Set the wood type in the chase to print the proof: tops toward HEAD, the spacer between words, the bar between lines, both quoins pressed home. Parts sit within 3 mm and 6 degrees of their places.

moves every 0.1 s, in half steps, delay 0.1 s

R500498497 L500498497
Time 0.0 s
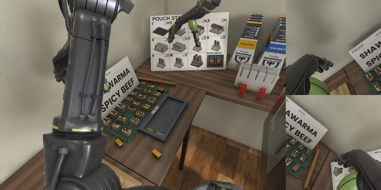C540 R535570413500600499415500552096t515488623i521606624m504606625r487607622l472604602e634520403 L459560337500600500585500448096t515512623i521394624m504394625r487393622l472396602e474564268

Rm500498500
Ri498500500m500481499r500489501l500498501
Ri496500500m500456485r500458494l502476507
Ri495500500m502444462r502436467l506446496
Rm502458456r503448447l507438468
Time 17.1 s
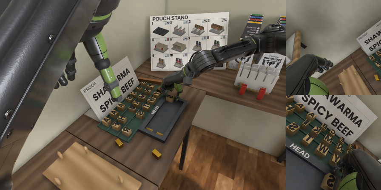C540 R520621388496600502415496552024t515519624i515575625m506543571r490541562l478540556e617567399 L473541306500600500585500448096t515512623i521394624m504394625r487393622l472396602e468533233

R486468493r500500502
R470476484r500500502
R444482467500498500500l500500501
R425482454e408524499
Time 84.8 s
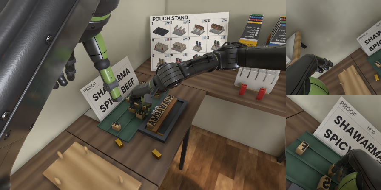C540 R487617365493600504415493552026t515518624i515575626m506544574r490540566l479539559e577578392 L473541306500600500585500448096t515512623i521394624m504394625r487393622l472396602e468533233

hold
R501506499t500502500i500497500
R501516499t501508499i501492499m500500499r500500499l500500499
R501518499t500503500i500497500m500500501r500500501l500500501
R503514500t501509499i501492499m500500498r500500499l500500499
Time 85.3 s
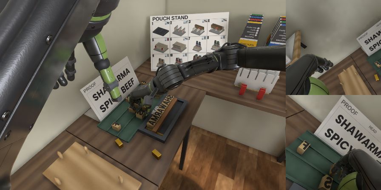C540 R487619365494600504415493552022t515520624i515572625m506544574r490540566l479539559e577579391 L473541306500600500585500448096t515512623i521394624m504394625r487393622l472396602e468533233

Rt500501500i500498500m500500501r500500501l500500501
R501500499t499499500i499501500
Rt499497501i499504501m500500501
Rt499497501i499503500
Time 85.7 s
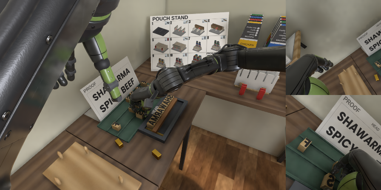C540 R487621365493600504415493552017t515524624i516569625m506543574r490540566l479539559e578580391 L473541306500600500585500448096t515512623i521394624m504394625r487393622l472396602e468533233

Rt500504500i500495500
Rt500506500
Rt500506500
Rt500503499i500497499
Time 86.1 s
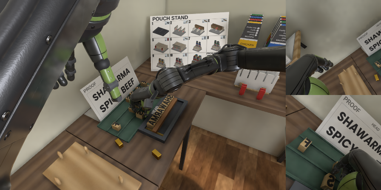C540 R487621365493600504415493552015t515525625i515568626m506543574r490540566l479539560e578580391 L473541306500600500585500448096t515512623i521394624m504394625r487393622l472396602e468533233

Rt501509497i501490497m500500498r500500498l500500498
Rt501515495i502484495m500500497r500500497l501500497
R501496499t502517495i503484495m500500497
R501478499m500500497r500500497l501501497
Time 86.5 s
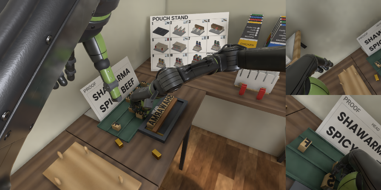C540 R487621365494600504415493552013t515527624i515566625m506544572r490540564l479539557e578580391 L473541306500600500585500448096t515512623i521394624m504394625r487393622l472396602e468533233

R503460500m500500497r500500497
R507458502m500500497l500500498
R513464502i501484495m500500497r500500497l500500498
R531474508
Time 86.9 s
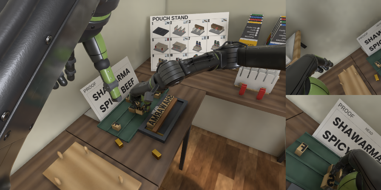C540 R488614365493600504415492552013t515527624i517566625m506544568r490540561l479540555e577577392 L473541306500600500585500448096t515512623i521394624m504394625r487393622l472396602e468533233

R552482513t502516496m500500497r500500497l500501498
R570490521e568484525
R582492529m500500497r500501498l500501498e583474528
R586496528
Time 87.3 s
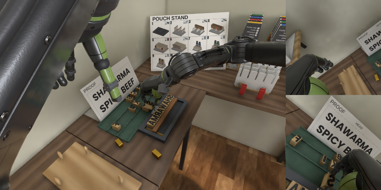C540 R502611370493600504415492552013t515527624i515566625m506544565r490540558l479541552e592573397 L473541306500600500585500448096t515512623i521394624m504394625r487393622l472396602e468533233

R586500525
R586502525m500501499r499501499l500501499
R588506527
R575510522
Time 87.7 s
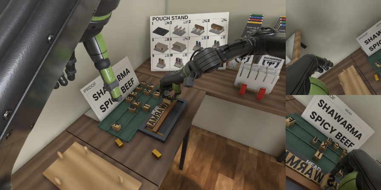C540 R519611376493600504415492552013t515527624i515566625m506544563r490541557l478541551e607569400 L473541306500600500585500448096t515512623i521394624m504394625r487393622l472396602e468533233

R560512516t501516496r500501499
R538514509
R521514503
R510510499
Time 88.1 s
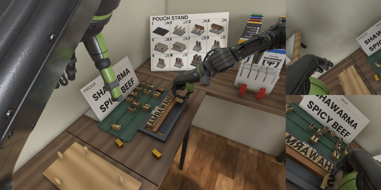C540 R530615379493600504415492552014t515527624i515566625m506545563r490542556l478542551e624562399 L473541306500600500585500448096t515512623i521394624m504394625r487393622l472396602e468533233

hold
hold
hold
R499504501
R497510505
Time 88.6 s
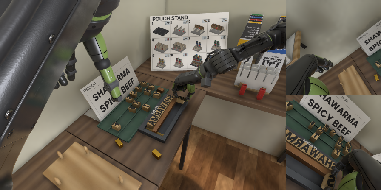C540 R530616380493600504415492552014t515527624i515566625m506545563r490542556l478542551e624562399 L473541306500600500585500448096t515512623i521394624m504394625r487393622l472396602e468533233

R495508507
R494504508
R494504505
R500506503
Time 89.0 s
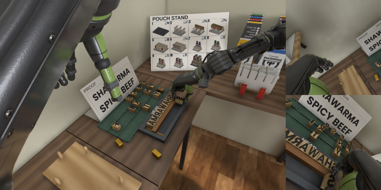C540 R529618381494600503415493552014t515526624i515566625m506545563r490542556l478542551e624563399 L473541306500600500585500448096t515512623i521394624m504394625r487393622l472396602e468533233

R504504504501500501500i502486496r500501500
R507502505
hold
R503500497
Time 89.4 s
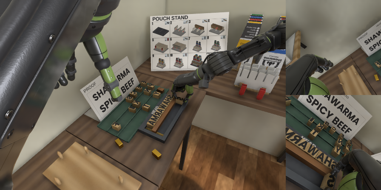C540 R530619382493600504415492552014t515526624i515566625m506545563r490543556l478542551e625563398 L473541306500600500585500448096t515512623i521394624m504394625r487393622l472396602e468533233

hold
hold
hold
Rt500509498i501492498
Rt500499500i500499500
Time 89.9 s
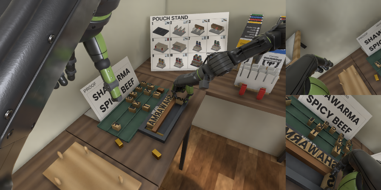C540 R530619382493600504415492552014t515526624i515566625m506545563r490543556l478542551e625563398 L473541306500600500585500448096t515512623i521394624m504394625r487393622l472396602e468533233

Rt500498500i500502500
Rt500496500i500504500
Rt500495500i500506500m500499503r500499502l500499501
Rt500495500i500506500m500500506r500500504l501497503
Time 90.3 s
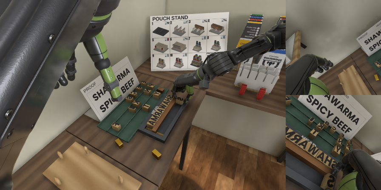C540 R530619382493600504415492552018t515524624i515568625m506545563r490543556l478542551e625563398 L473541306500600500585500448096t515512623i521394624m504394625r487393622l472396602e468533233

R500498497t500497500m500500506r500499504l500499504
Rm500500506l500499503
R500494497m500499505r500497504l500501504
R500484497m500499504r500498504l501499504
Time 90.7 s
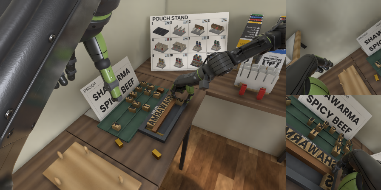C540 R530619382493600504415492552024t515519624i515573625m506544570r490542560l478540555e625563398 L473541306500600500585500448096t515512623i521394624m504394625r487393622l472396602e468533233

R494476502m500500503r500499504l501499504
R485476513r500500502
R471480528500502500500r500500502
R455482543
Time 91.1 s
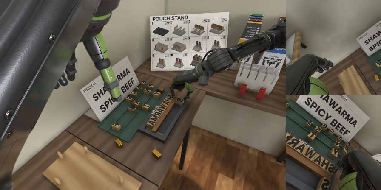C540 R529616383493600504415492552024t515519624i515574625m506543574r490540565l479539559e624562399 L473541306500600500585500448096t515512623i521394624m504394625r487393622l472396602e468533233

R443486556500502500500
R438488560e453510507
R438490560501502501500e449510505
R440496559501504501500e447510504
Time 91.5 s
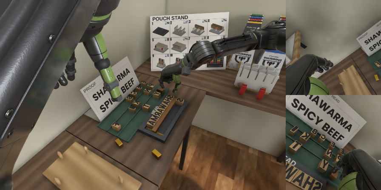C540 R517613395494600503416493553025t515519624i515574625m506544574r490540566l479539559e616564400 L473541306500600500585500448096t515512623i521394624m504394625r487393622l472396602e468533233

R443502556
R446506553501502501500
R456510541501504501500
R470516527
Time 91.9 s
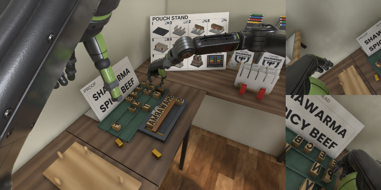C540 R504614408493600503417493555025t515519624i515574625m506544574r490540566l479539559e605567400 L473541306500600500585500448096t515512623i521394624m504394625r487393622l472396602e468533233

R485514513
hold
hold
hold
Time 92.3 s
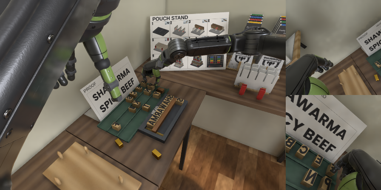C540 R499617412493600504418492556025t515519624i515574625m506544574r490540566l479539559e601569400 L473541306500600500585500448096t515512623i521394624m504394625r487393622l472396602e468533233

R501498499
R501504499t500502500i500499500
R503512500t501508499i501493499m500500499r500500499l500500499
R501518499t500503500i500498500m499500500r500501500l500500501
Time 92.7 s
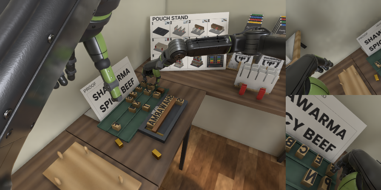C540 R500617412493600504418492556024t515519624i515574625m506544574r490540566l479539559e601569400 L473541306500600500585500448096t515512623i521394624m504394625r487393622l472396602e468533233

R501518499t501508499i501493499m500500498r500500499l500500499
R502514496t500501500i500500501m500500501r500500501l500500501
Rt500507499i500493499m500500499r500500498l500500498
R500498497t499496501i499502501m500500501r500500501l500500501
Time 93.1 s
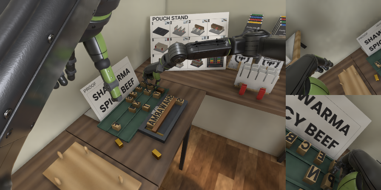C540 R500621412493600504418492556015t516526624i516569625m506544573r490540565l479539559e601570399 L473541306500600500585500448096t515512623i521394624m504394625r487393622l472396602e468533233

Rt499495501
Rt499494501i499504501m500500501
Rt500498500i500502500
Ri500500499
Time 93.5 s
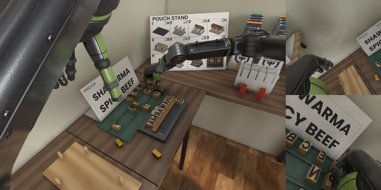C540 R500622412493600504418492556021t514521625i515572626m506543574r490540566l478539560e601571399 L473541306500600500585500448096t515512623i521394624m504394625r487393622l472396602e468533233

Ri500499500
Rt500504500i500497500
Rt500506500i500496500
Ri500494500
Rt500502500i500497500
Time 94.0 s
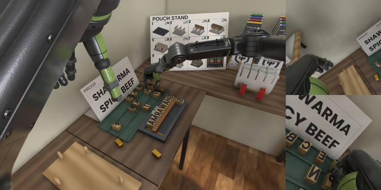C540 R500621412493600504418492556017t515525625i515570626m506543574r490540566l478539560e601571399 L473541306500600500585500448096t515512623i521394624m504394625r487393622l472396602e468533233

Rt501505499i501494499r500500499l501500499
Rt501512497i501488497m500500497r500500497l501500497
Rt501517495i502483495
R500484497m500500497r500500497l501500497
R502466496t502518495i503482495m500500497r500500497l501500497
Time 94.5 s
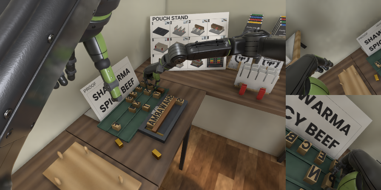C540 R500621412493600504418492556013t515528624i515567625m506544571r490540564l479539557e601570399 L473541306500600500585500448096t515512623i521394624m504394625r487393622l472396602e468533233

R503458495m500500497r500500497
R505462493m500500497r500500497l500500498
R514468480500498500500m500500497r500500497l500500498
R528476459
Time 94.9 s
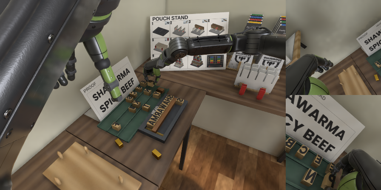C540 R500614411493600504418492556013t515527624i516567626m506544568r491540561l479539555e602568400 L473541306500600500585500448096t515512623i521394624m504394625r487393622l472396602e468533233

R542486439500498500500m500500497r500501497l500501498
R551490428e540486502
R556494424499498499500m500500497
R556494424499496499500
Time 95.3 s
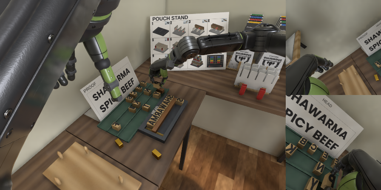C540 R509611400492600504417491555013t515527624i516567626m506544565r491541557l479540552e609566400 L473541306500600500585500448096t515512623i521394624m504394625r487393622l472396602e468533233

R556500424m500501498r499501499l500501499
R554504428
R551510434499498499500
R542512444
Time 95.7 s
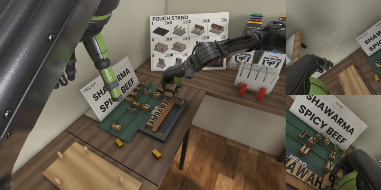C540 R521611384493600504416492554013t515527624i516567626m506544563r490541556l479541551e616564400 L473541306500600500585500448096t515512623i521394624m504394625r487393622l472396602e468533233

R528516459500496500500r500502499l500501500
R515518478
R506514489
R503506495
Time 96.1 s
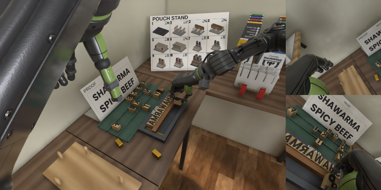C540 R528615375493600504415492552013t515527624i516567626m506545563r490543556l478542551e620566399 L473541306500600500585500448096t515512623i521394624m504394625r487393622l472396602e468533233

hold
hold
R500504500501502499500
R498510504501504499500
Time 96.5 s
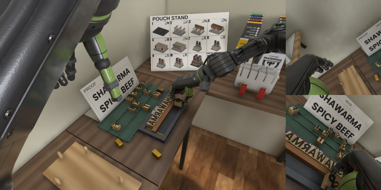C540 R528616375493600503415492552013t515527624i516567626m506545563r490543556l478542551e620566399 L473541306500600500585500448096t515512623i521394624m504394625r487393622l472396602e468533233

R495508510
R492502512
R495502510
R502506506
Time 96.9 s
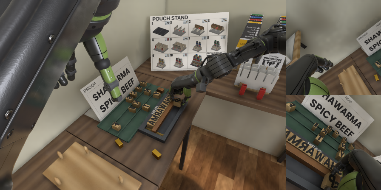C540 R527618377494600504416493553014t515526624i516566625m506545563r490543556l478542551e619567399 L473541306500600500585500448096t515512623i521394624m504394625r487393622l472396602e468533233

R505508503
R504504499
R503500497
R503500497
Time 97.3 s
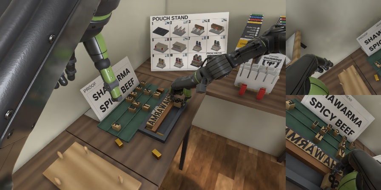C540 R527619378493600504416492553014t515526624i516566625m506545563r490543556l478542551e620567399 L473541306500600500585500448096t515512623i521394624m504394625r487393622l472396602e468533233

hold
hold
Rt501514496i501488496
Rt500505499i500496499
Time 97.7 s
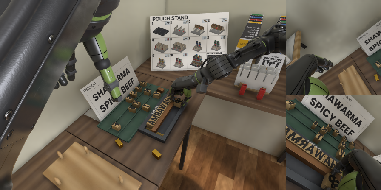C540 R528619377493600504416492553014t515527624i516566625m506545563r490543556l478542551e620567399 L473541306500600500585500448096t515512623i521394624m504394625r487393622l472396602e468533233

Rt500499500i500501500
Rt500496500i501503500
Rt500495500i501505500
Rt500493500i500508500m500499505r500498504l501498503
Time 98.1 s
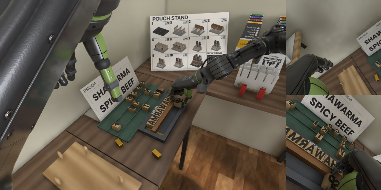C540 R528619377493600504416492553017t515524625i516568625m506545563r490543556l478542551e620567399 L473541306500600500585500448096t515512623i521394624m504394625r487393622l472396602e468533233

Rt500496500i499508500m500498507l500499503
Ri499507500m500499509r500498507l501498505
R500496497i499505500m500500506r500500504l500499503
R501486499i499505501m500501504r500500503l500500502
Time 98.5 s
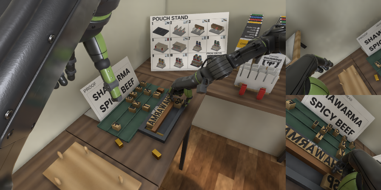C540 R528620377493600504416492553024t515519625i516573625m506543571r490541561l478540555e620567399 L473541306500600500585500448096t515512623i521394624m504394625r487393622l472396602e468533233

R497476500m500500503r500500502l500500502
R483474499t500501500m500500502r500500502
R465476494500498500500i500499500r500500502
R438478493500496500500i500497500r500500502l500500501e435516505
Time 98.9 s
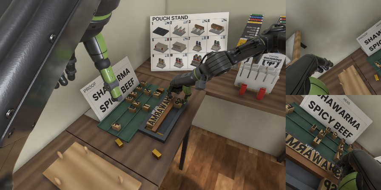C540 R524615377493600504415492553026t515519624i515578626m506543574r490541564l478540558e616567399 L473541306500600500585500448096t515512623i521394624m504394625r487393622l472396602e468533233

R413480492500496500500l500500501e413520505
R402484488500494500500i500497500r500499501
R399490488
R397494489501496501500l501499501
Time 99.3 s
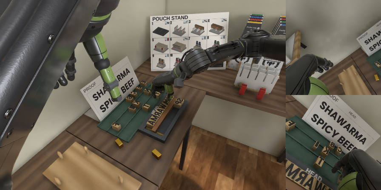C540 R506612376494600503414493550024t515520624i515575626m506543574r490540566l478540559e602571399 L473541306500600500585500448096t515512623i521394624m504394625r487393622l472396602e468533233

R400498490501494501500
R408506493501494501500
R419514496501496501500
R444518497500496503500e456504483
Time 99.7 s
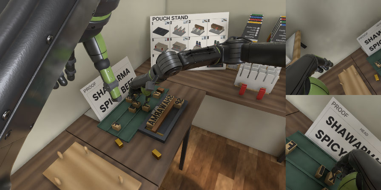C540 R485613374494600503412493546024t515520625i515574626m506543574r490540566l479539560e582574395 L473541306500600500585500448096t515512623i521394624m504394625r487393622l472396602e468533233

R468518497
R487512498501498501500
R499504499
hold
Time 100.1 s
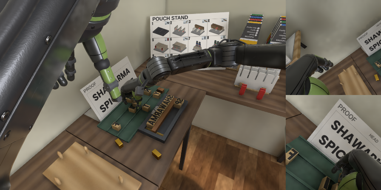C540 R478617373493600503411493545024t515520625i515574626m506543574r490540566l479539560e575575392 L473541306500600500585500448096t515512623i521394624m504394625r487393622l472396602e468533233

R501498499
R501500499t500501500i500497500
R501508499t500506499i500492499m500500499r500500499l500500499
R501516499t500501500i500498500m499500500r500501500l500501500
R501518499t500501500
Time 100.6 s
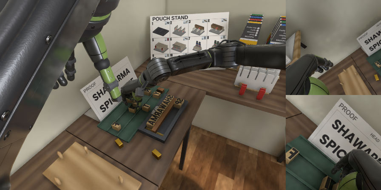C540 R478618373493600503411492545019t515523624i515569625m506543574r490540566l479539559e575576392 L473541306500600500585500448096t515512623i521394624m504394625r487393622l472396602e468533233

R501516499m500500501r500500501l500500501
hold
hold
hold
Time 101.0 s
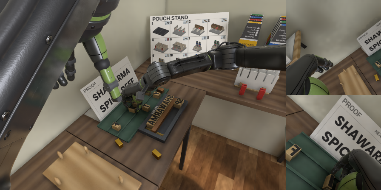C540 R478621373493600503411492545020t515522624i515571626m506543575r490540567l479539560e575578391 L473541306500600500585500448096t515512623i521394624m504394625r487393622l472396602e468533233

Rt500505500i500493500
hold
Rt500505500
Ri500495499
Rt500509498i501489497m500500498r500500498l500500498
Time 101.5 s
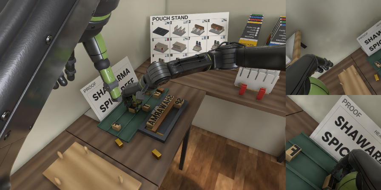C540 R478621373493600503411492545015t515525625i515567626m506543575r490540567l479539560e575577391 L473541306500600500585500448096t515512623i521394624m504394625r487393622l472396602e468533233

Rt501515496i502483495m500500497r500500497l501500497
R500490500t501516495m500500497
R500472500t502517495i503483495m500500497r500500497l501501497
R503458500m500500497r500500497
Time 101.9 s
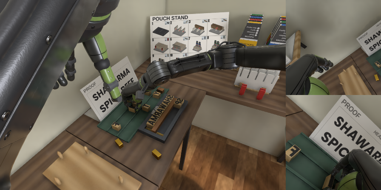C540 R478620373493600503411492545013t515526624i515565626m507543572r490540564l479539557e575577391 L473541306500600500585500448096t515512623i521394624m504394625r487393622l472396602e468533233

R509458498t501518495i503482494m500500497r500500497l500500498
R523466496500502500500m500500497r500500497l500500498
R544476496500504500500
R568484496m500500497r500500497l500501498
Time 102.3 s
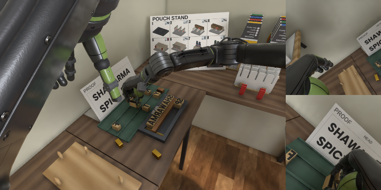C540 R481612373493600503411492546013t515526624i515565626m507543568r490540560l479540554e576574393 L473541306500600500585500448096t515512623i521394624m504394625r487393622l472396602e468533233

R588488497500504500500
R595492496t502518495m500500497r500501498l500501498e577486523
R598496496499504499500
R595500496499504499500
